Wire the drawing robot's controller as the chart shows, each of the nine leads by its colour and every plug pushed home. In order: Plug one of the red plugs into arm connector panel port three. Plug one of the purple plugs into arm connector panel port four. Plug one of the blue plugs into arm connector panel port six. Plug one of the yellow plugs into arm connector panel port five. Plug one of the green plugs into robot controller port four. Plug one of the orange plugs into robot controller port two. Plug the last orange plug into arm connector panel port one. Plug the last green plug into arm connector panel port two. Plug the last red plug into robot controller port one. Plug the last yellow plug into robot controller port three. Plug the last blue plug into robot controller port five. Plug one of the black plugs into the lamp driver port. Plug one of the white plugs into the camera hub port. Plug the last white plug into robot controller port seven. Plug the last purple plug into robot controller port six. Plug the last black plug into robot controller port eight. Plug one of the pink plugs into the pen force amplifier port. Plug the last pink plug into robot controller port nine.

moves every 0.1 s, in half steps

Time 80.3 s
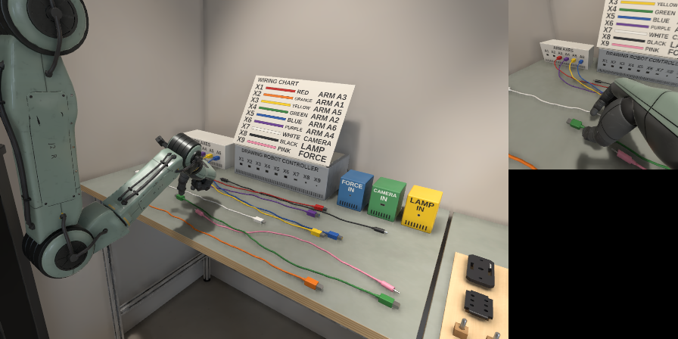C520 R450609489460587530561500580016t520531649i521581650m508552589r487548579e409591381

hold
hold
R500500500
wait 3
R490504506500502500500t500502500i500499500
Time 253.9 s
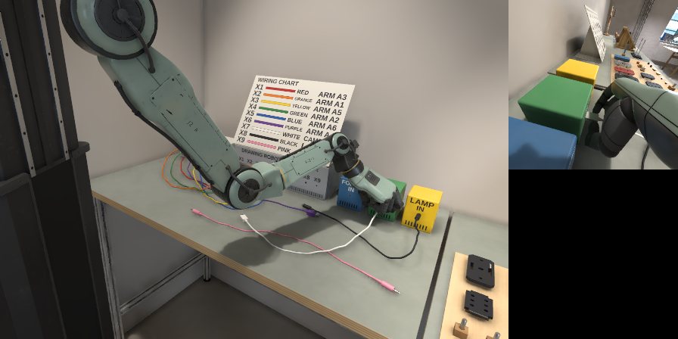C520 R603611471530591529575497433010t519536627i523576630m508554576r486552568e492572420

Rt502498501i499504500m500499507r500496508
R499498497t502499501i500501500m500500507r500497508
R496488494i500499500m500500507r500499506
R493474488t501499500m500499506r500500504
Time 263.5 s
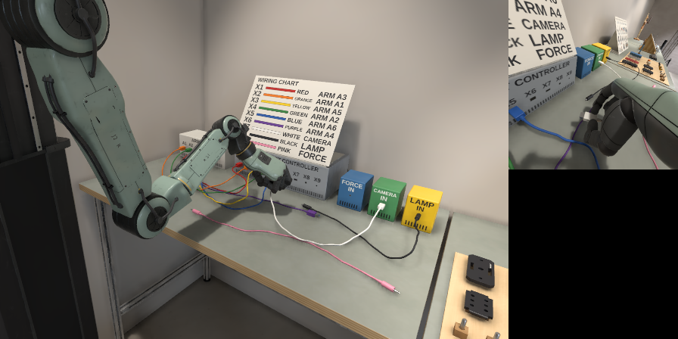C520 R522606490515593534592500460003t522540628i527570631m508554575r486552567e440587409

R550512565500538496500
R546518561499534497500
R537520547499524497500
R526520533499514497500
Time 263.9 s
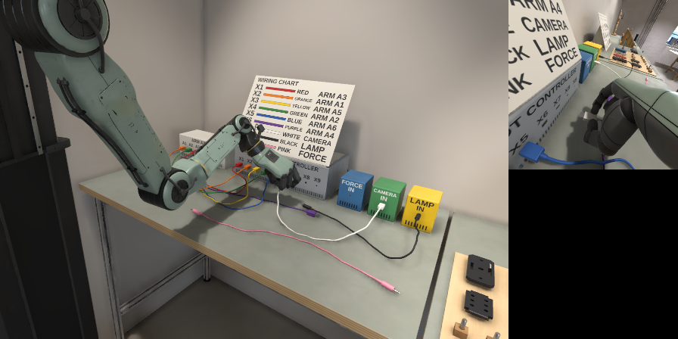C520 R531610502524593528580497441003t523540628i527570631m508554575r486552567e449579427

R514516518
hold
R500500500502500501500t503517492
Rt502512495i500486492
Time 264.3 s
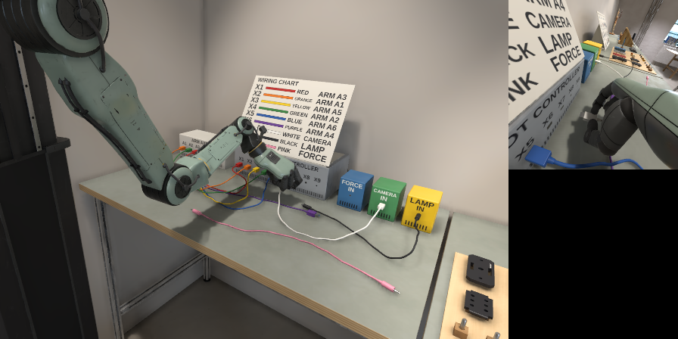C520 R533611504525593529579498439003t523540628i527570631m508554575r486552567e450577430

Rt502508497i499490494m500501499r500501499
Rt502507497
Ri501491495r500500501
R499500497m500499501r500499501
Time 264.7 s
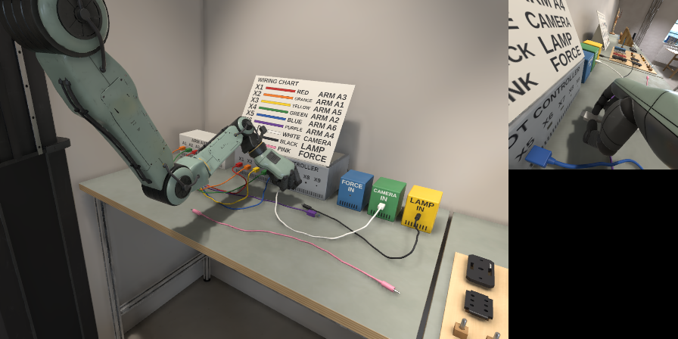C520 R533611504525593529580498439004t523539629i524570631m508555574r486552567e450577430

hold
hold
R506500510498500499500
R512500517
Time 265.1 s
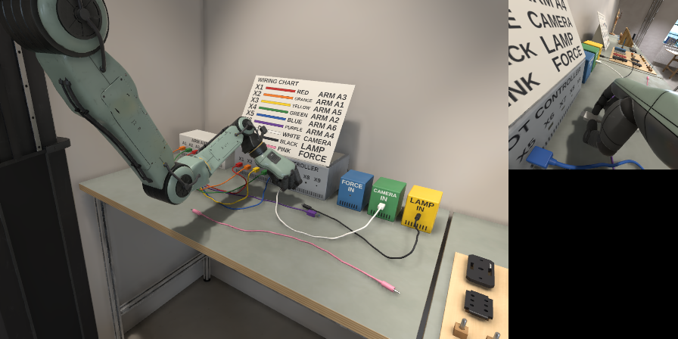C520 R534611505525593528580497439003t523539629i524570631m508554575r486552567e450577430

R516498526496498498500
R519498529496496498500
R518498527t501509497i502490495
R514498520499498497500t501511496i502488494
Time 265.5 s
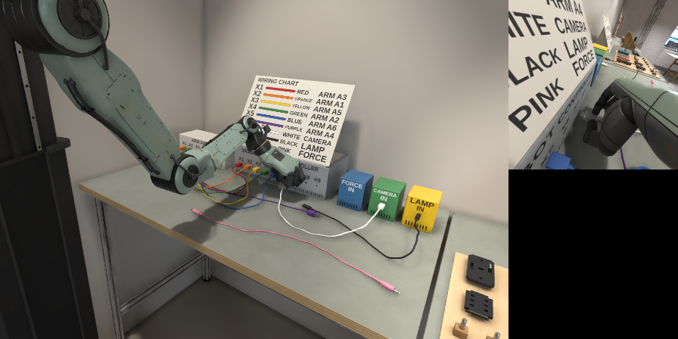C520 R538611511525593526581495441003t523539629i524570631m508554575r486552567e453572436

R507498512t501510496i502489494
R501500503t501508497i502491495
hold
hold
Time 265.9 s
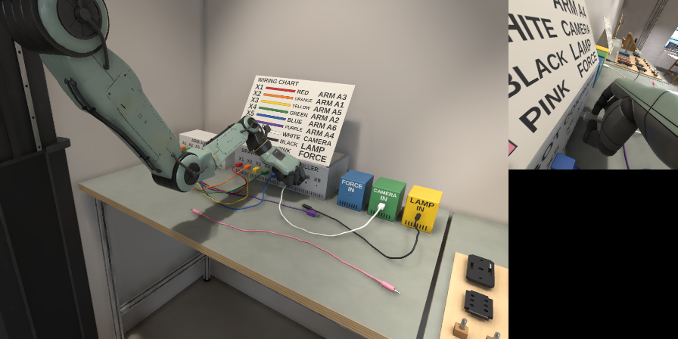C520 R538611512526593526581494441003t523539629i525570631m508554575r486552567e454571437

R502498501
R504498504
R506498505
R504500504
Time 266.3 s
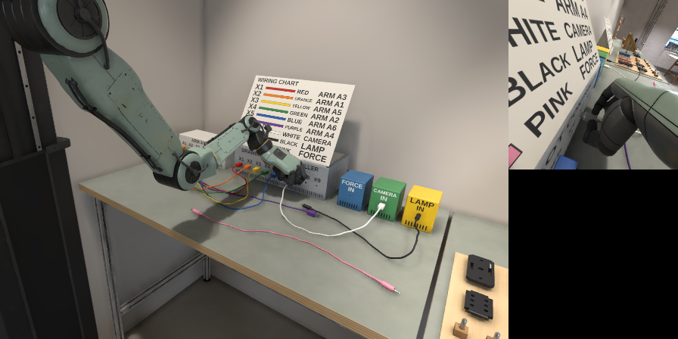C520 R539611513526593526581494441003t523539629i525570631m508554575r486552567e455571438

R502500505
R503500508500502500500
Rt501509497i502490494
Rt501511496i502488493
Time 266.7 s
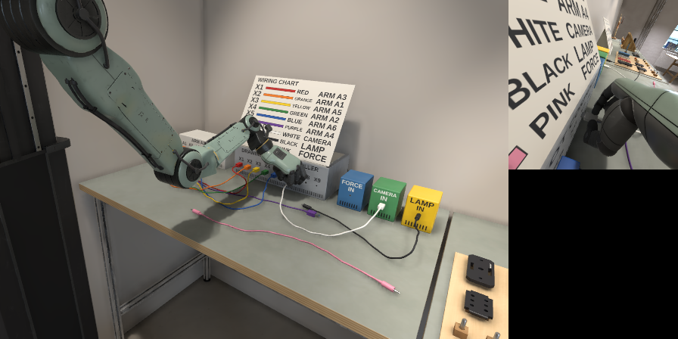C520 R539611513526593526580494441003t523539629i525570631m508554575r486552567e455570439

Rt502513495i503486492
Rt502514494i503485491
Rt503516493i503483489
Rt502517492i501482488
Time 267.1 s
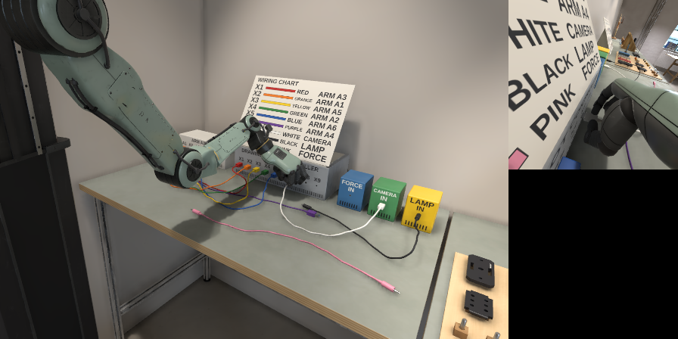C520 R539611514526593526580494441003t522539629i524570631m508554575r486552567e455570439

R501500503t503518492
hold
R500500500
R499500497500498500500
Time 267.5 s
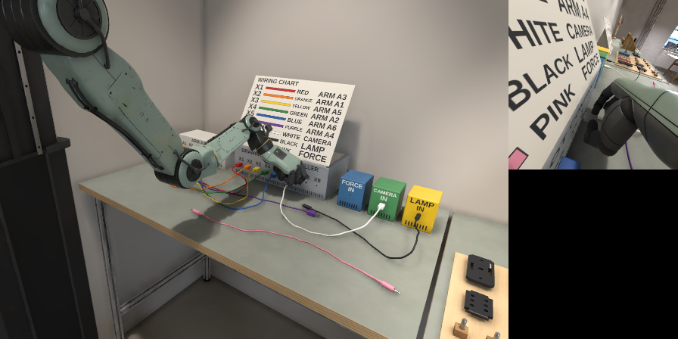C520 R539610513526593526580494441003t522540629i525570631m508554575r486552567e455570439

R496500494t503516493i503483489
R495500491t503512495i502486492m500501499
R495500493t502508497i502491494r500501499
R497500496
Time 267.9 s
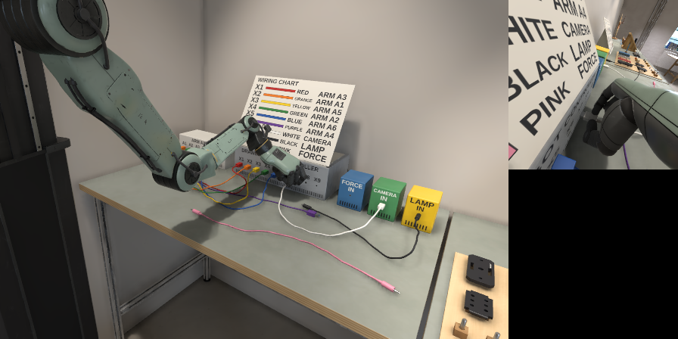C520 R538611512526593527581494441004t524539629i525570630m508555575r486552567e454571437

hold
Rm500499501r500499501
hold
hold
R499498502499498502500
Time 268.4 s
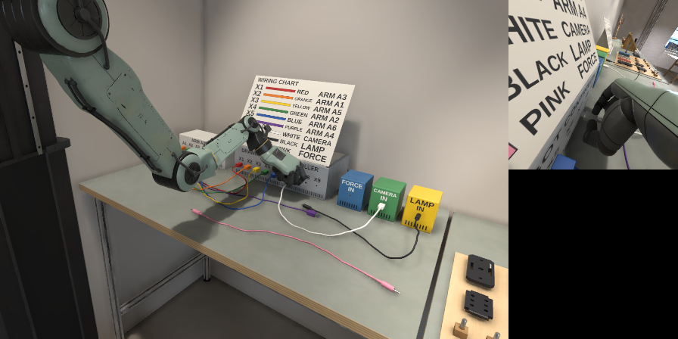C520 R538611512526593526581494442003t524539629i524570630m508554575r486552567e454571437

R499496506
R501496507499498502500
R504500506
R504502504500502500500
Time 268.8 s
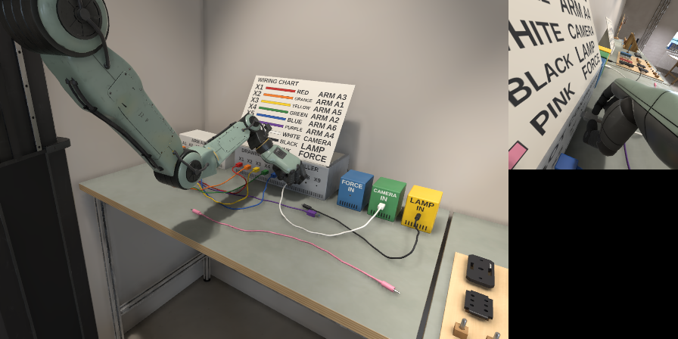C520 R539610513524593526582495442003t523539629i524570630m508554576r486552567e455570438

R504500506i502489494
Rt501510496i502488493
Rt502512495i503486492
Rt502514494i503485491
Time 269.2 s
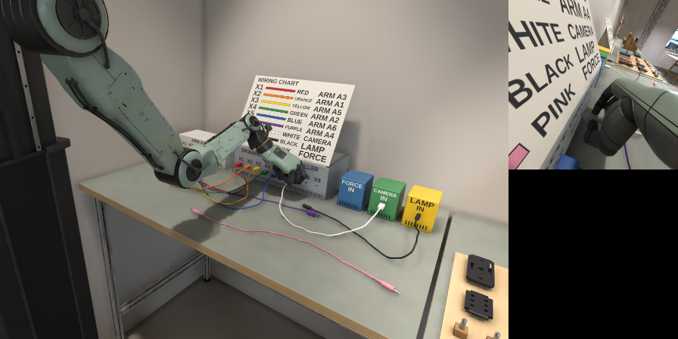C520 R539610513525593526581495442003t522540629i525570630m508554576r486552567e455570439

Rt503516494i504483490
R502500505t503518493i504482489
hold
R502500501t503517492
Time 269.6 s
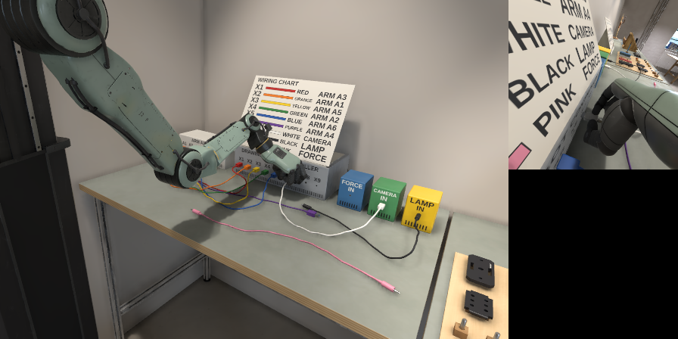C520 R539610514525593526581495442003t523540629i524570630m508554576r486552567e455570439

R498500495500498500500
R495500493
R495500493t502513494i503485491
Rt501509497i502488494m500501499r500501499
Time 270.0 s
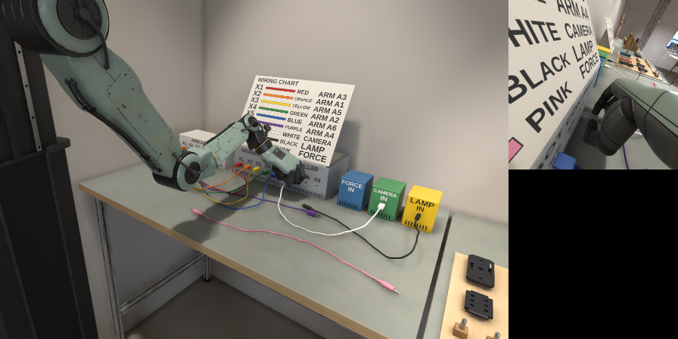C520 R538610512525593526582495443003t523540629i524570630m508554575r486552567e454571438

R499500497t501507498i502490495
hold
Ri502490494m500500501
hold
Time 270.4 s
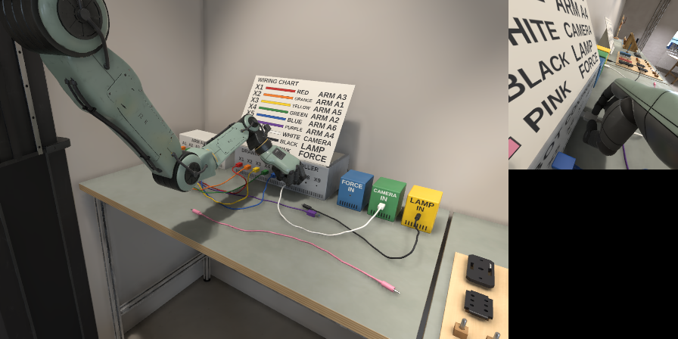C520 R538610512525593526582495442004t523539630i524570631m508555575r486553566e454571437

hold
R504504500500502500500
R508508502500504500500
R507504504
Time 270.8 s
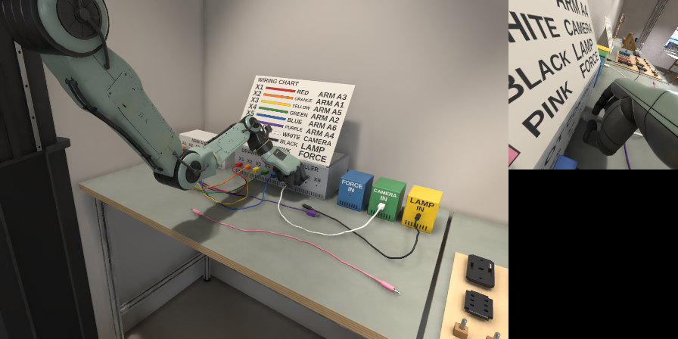C520 R539611513525593526581495441004t523539630i524570631m508555576r486553566e455570438

R504502504
R504500506
R503498508500502500500t501510496i503489493m500499500r500499501
R503500508t502512495i503487492
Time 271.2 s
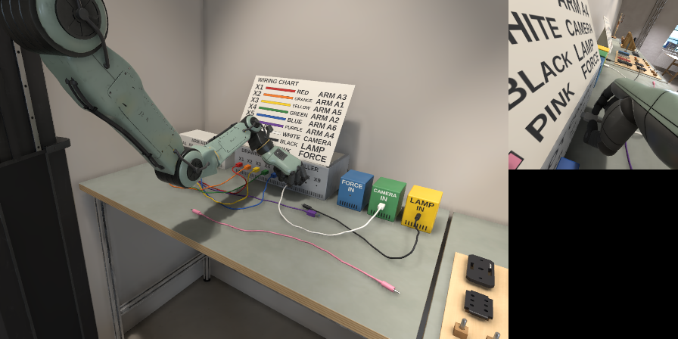C520 R539611513525593525580495440003t522540629i525570630m508554576r486552567e456569439

Rt502513494i503485491
Rt502515494i502484490
Rt503516493i502482489
Rt503517492i500481488
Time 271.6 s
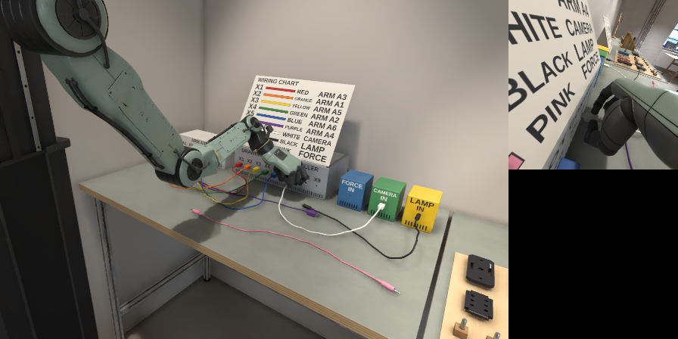C520 R540611513526593526580495440003t522540629i524570631m508554576r486552567e456569439

hold
Ri504481488
hold
R502500505
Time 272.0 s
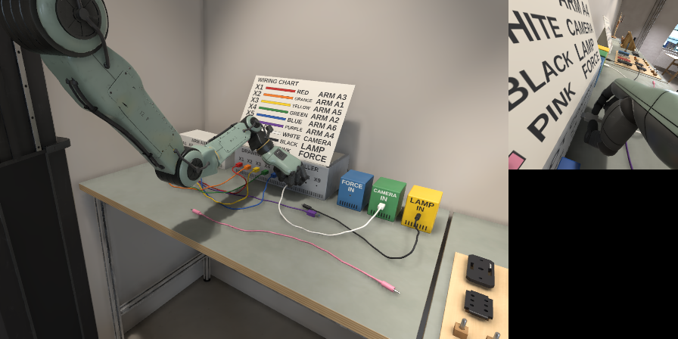C520 R539611513525593525580495440003t522540629i525570631m508554576r486552567e456569439

R500500500500498500500
R497498496
R496500494i503482488
R495500493t503513495i503486491
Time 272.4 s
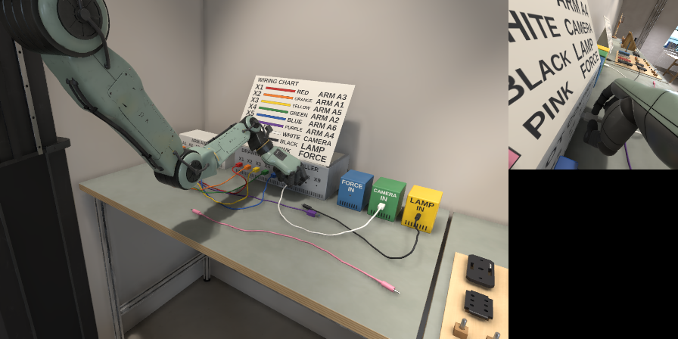C520 R539611512525593526580495441003t523540629i526570631m508554576r486552567e455570438

Rt502508497i501489494m500501499r500501499
Rt502507498i499490494
hold
hold
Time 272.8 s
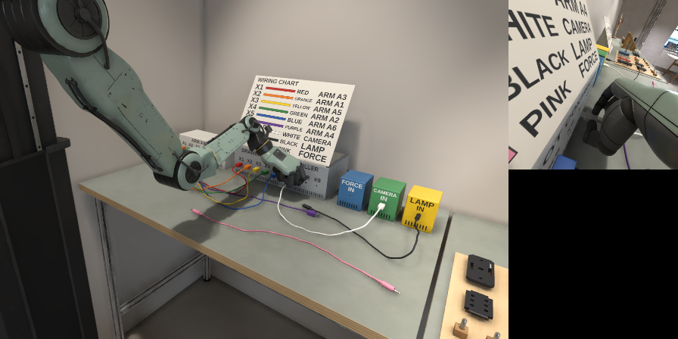C520 R539611512525593526580495441004t524539630i524570630m508555575r486553566e455571438

hold
R500498500504500497500
R501496503507500495500
R502498505504500496500
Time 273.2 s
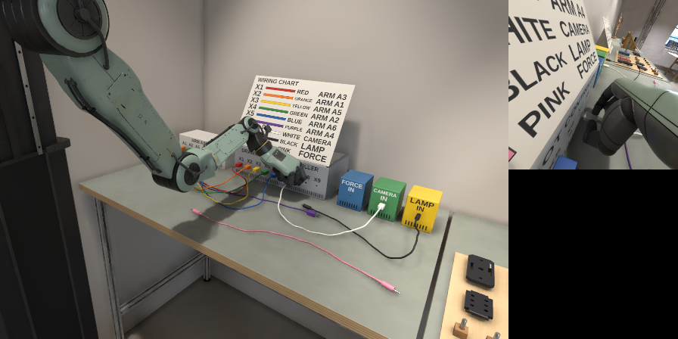C520 R539611513527592528580494441004t524539630i524570630m508555575r486553566e454571437

R504498506
R504500506500502500500
R504500506
Rt501510496i502489494m500499501r500499501
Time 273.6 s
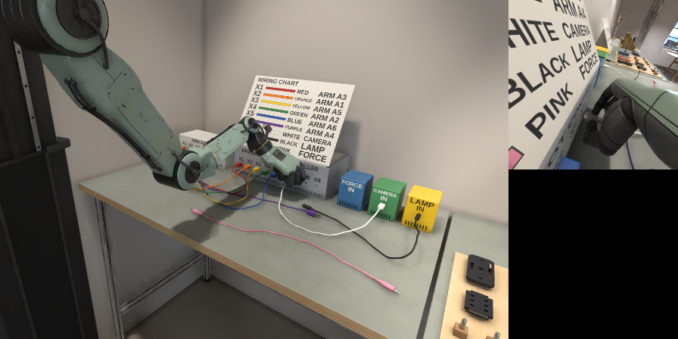C520 R539611513528592528580494440004t523539630i524570630m508555575r486553566e455571438

R504500506t502512495i503488493
Rt502514494i503486492
Rt502515493i503484490
Rt503517492i503483489
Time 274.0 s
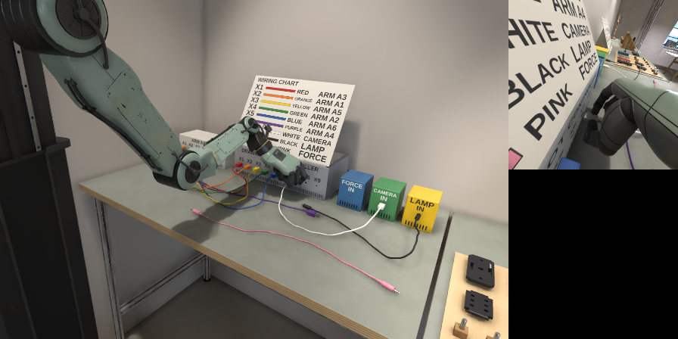C520 R539611513528592528579494440003t523540629i526570630m508554576r486552567e455570438

R502500505i502482489
R499500502t503518492
R498500495500498500500
R494500490
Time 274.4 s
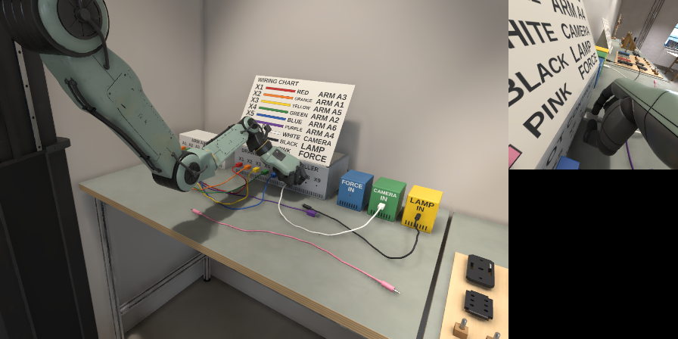C520 R539611513528592529580494440003t523540629i525570630m508554576r486552567e454571437

R490500484t502514494i502485491
R484500479t501509497i501489494m500501499r500501499
R480502472t501507498i501490495
R477500466i502491495
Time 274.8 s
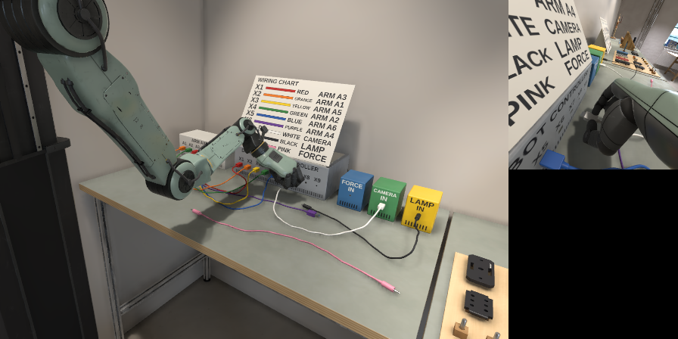C520 R535611508528592529580494440004t523539630i524570630m508555575r486552566e451575433

R476500463t501508497
R484500479t501509496i502490494m500499501r500499501
Rt501511495i502488493
Rt501510496i502489494
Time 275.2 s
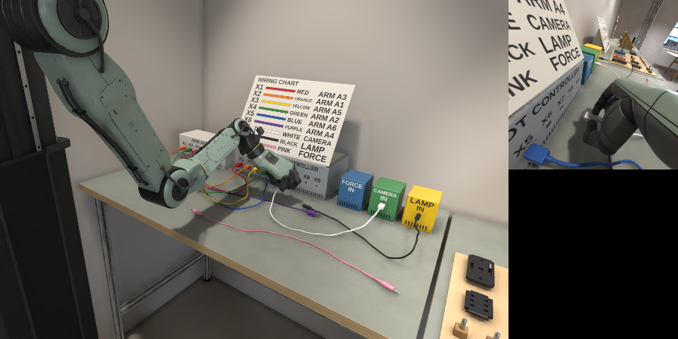C520 R532611504528592529580494441003t523539629i524570630m508554576r486552567e449578428

R502500501t501508497i502491495
hold
hold
hold
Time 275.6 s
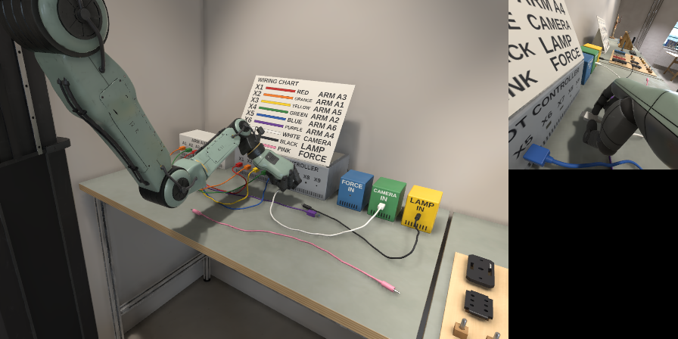C520 R533611504528592528580494440004t524539629i525570630m508554576r486552567e449578428

R500498500
hold
hold
hold
R492494489500498500500
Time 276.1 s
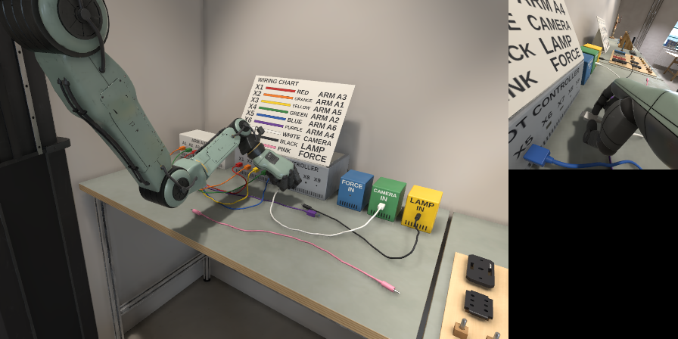C520 R533610504528592528580494440004t524539629i525570630m508554576r486552567e449578429

R485490477502494501500
R481488462501486503500
R480490446500478504500t501509496i502490494
R478496427501468507500
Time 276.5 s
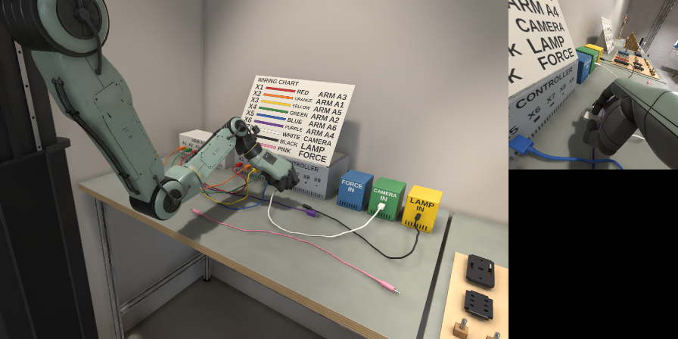C520 R528608496523592532586496449003t524539629i525570630m508554576r486552567e445583419

R479504416500462509500t501511495i502488493
R483516418500460509500t501513495i502487492
R488532425503460508500t501514494i502485491
R493540441504466506500t502516493i502483490
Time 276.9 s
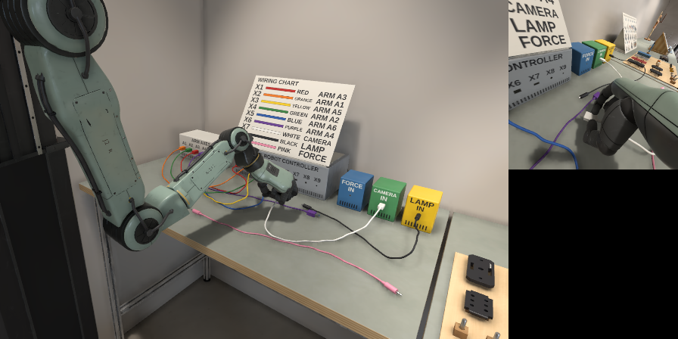C520 R524612478506593537597502477003t523540629i526570630m508554576r486552567e437590399

R496542458502476505500t502518492i502482489
R498538477498486504500
R500534491499492502500
R500520496t502516493i504484490
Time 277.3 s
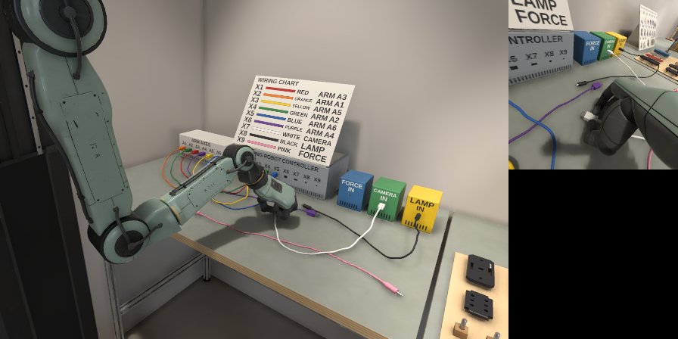C520 R523620472498593538599505491003t523540629i524570630m508554576r486552567e433591393

Rt501512495i502487492m500501499r500501499
R500500500t501507497i502491495
hold
hold
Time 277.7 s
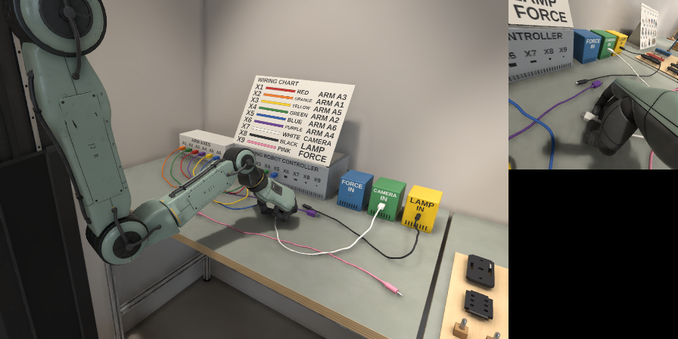C520 R523621472498593538599505491004t523539629i524570630m508555575r486553566e433591392

Rr500499501
R500500500
hold
hold
Rt500504499i501495498
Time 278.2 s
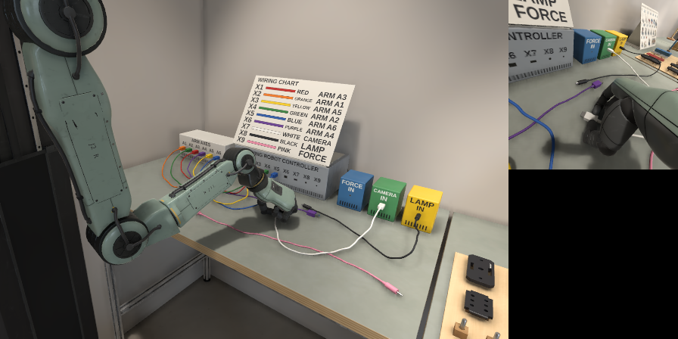C520 R523621472498593538599505491004t523539629i525570630m508555575r486552567e433591392

Rt500500501i500499500
R500500500t500499500i500501500
hold
Rt500500499i500501499
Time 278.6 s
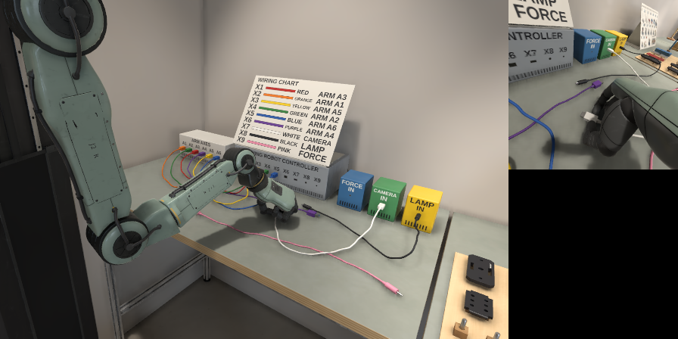C520 R523621472498593538599505491007t523537630i524571631m508555575r486552567e433591392

Rt500499499i500501499
Rt500494501i499505500m500500501
Rt500491500i498511500m500499506r500498505
Rt500494499i499508500m500497509r500499506
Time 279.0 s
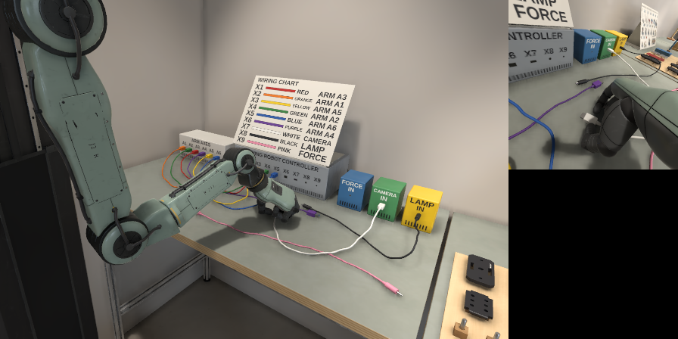C520 R523621472498593538599505491017t523530630i523580630m508554579r486550570e433591392

Rt499499499m500498509r500499506
Rt499502499m500500507r500499506
Rm500500505r500499506
Rt500501500r500499504
